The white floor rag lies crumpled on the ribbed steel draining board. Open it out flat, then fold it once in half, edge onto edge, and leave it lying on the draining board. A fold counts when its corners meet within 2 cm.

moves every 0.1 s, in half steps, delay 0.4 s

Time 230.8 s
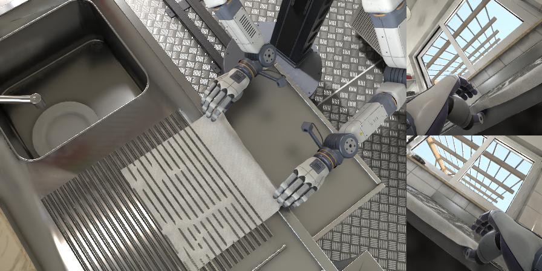C570 R518793372449559437463419455042t515518625i521575625m504575625r487576622l472577609e506726448 L560793315436550442537587533042t515482625i521425625m504425625r488424621l473422609e660798406

hold
R502498501t500505500i500495500m500495500r500495500l500495500 L502500501
L501500503
R503500502t500502500i500499500m500499500r500494500l500495500 L502500504
R503502502t500510498i500496499m500498499r500495500l500495500 L503498502
R504502505t500502500i500499500m500499500r500498500l500498500e496508500 L505498503
R504502505t500509498i500495499m500497499r500497500l500497500
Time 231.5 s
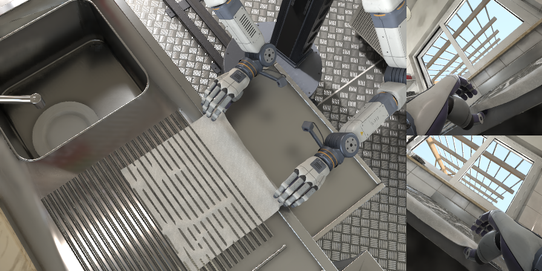C570 R518793372449559437463419455035t515522625i521571625m504572625r487572622l472573609e506726448 L561793315436550442537587533042t515482625i521425625m504425625r488424621l473422609e660797406

R504502505t500497500i500501500m500499500r500503500l500503500 L503498502
L503500502
R503500502t500495501i500502501 L504498500
R502500501
R502500501
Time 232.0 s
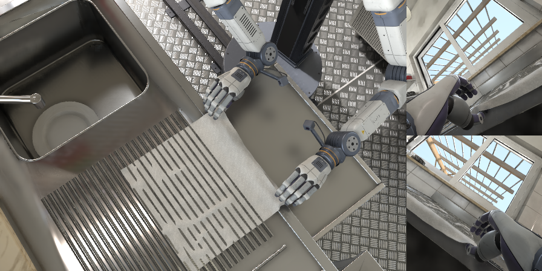C570 R519793373449559437463419455025t515529623i521568625m504569625r487567622l472570609e505727448 L561792316436550442537587533042t515482625i521425625m504425625r488424621l473422609e660797407

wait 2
R498500499500502500500 L500498500
L497498501
R495500497 L494498498503498499500
R493498496 L490498496
R490496496 L492496495
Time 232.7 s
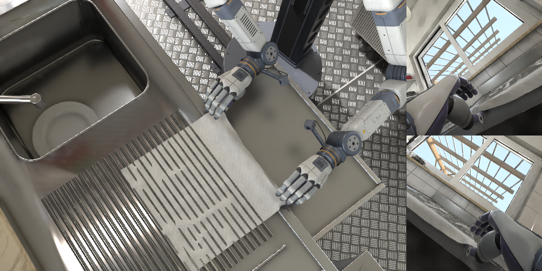C570 R519793373449559437463419455031t515524624i521570626m504570625r487571622l472573609e506727447 L562792316436550442537587533042t515482625i521425625m504425625r488424621l473422609e661796407

R493496496 L492496495
R495494497 L495494497
R497494498 L497492498
R498492499 L498490499
R500490500 L498490499
